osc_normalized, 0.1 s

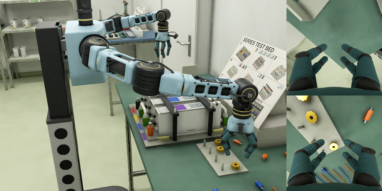R 511 -533 68, 0 0 -100, 86 -50 0, 45, tips 19 -31 131, 19 30 131, -19 30 131, -19 -30 131. L 480 308 197, -1 3 -100, -67 -74 -1, 33, tips 19 25 131, 19 -25 131, -19 -25 132, -19 25 131. Base. Camera 30 -1315 645, 18 90 -39, 98 -21 -3

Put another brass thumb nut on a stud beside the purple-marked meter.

[-0.001, 0.000, -0.074, 0.000, 0.000, 0.000, 0.18, 0.000, 0.000, 0.000, 0.000, 0.000, 0.000, 0.000, 0.000, 0.000, 0.000, 0.000, 0.000, 0.000, 0.000, 0.000, 0.000, 0.000, 0.000, 0.40, 0.000, 0.000, 0.000, 0.000, 0.000, 0.000, 0.000, 0.000, 0.000, 0.000, 0.000, 0.000, 0.000, 0.000, 0.000]
